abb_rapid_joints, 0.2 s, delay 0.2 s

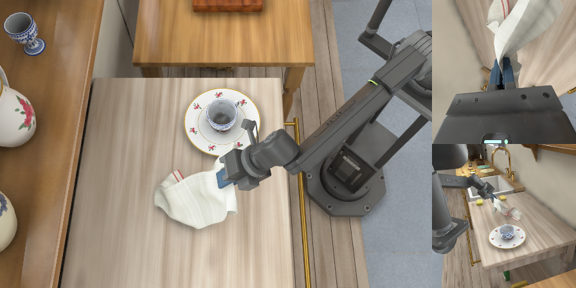R joints 6 48 64 -29 38 -42, 658 -166 170, 50 -35 -79, -64 46 -61, 3. Camera 862 46 1039, -27 -30 -92, -72 70 -2
MoveAbsJ [5.9,48.0,63.6,-29.0,37.8,-42.4], vmax, fine, tool0;
g_MoveTo 2.5;

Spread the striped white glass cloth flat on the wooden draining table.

MoveAbsJ [4.5,47.0,68.1,-29.6,38.7,-38.0], vmax, fine, tool0;
g_MoveTo 0.0;
